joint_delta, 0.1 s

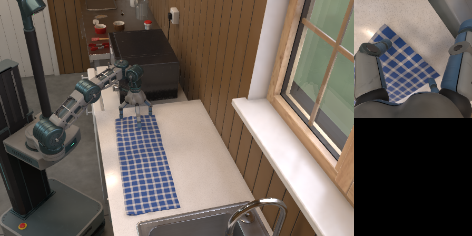R joints 22 -99 53 37 71 90 -37, 388 377 35, 0 0 -100, 72 69 0, 137, tips 0 -78 158, 124 0 138, 0 78 158, -124 0 138. Torso joints 529. Camera 1322 -915 1250, -37 70 -61, 87 50 5

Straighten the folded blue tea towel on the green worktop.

R502498505495500500499501t500500500i500500500m500499500r500500500
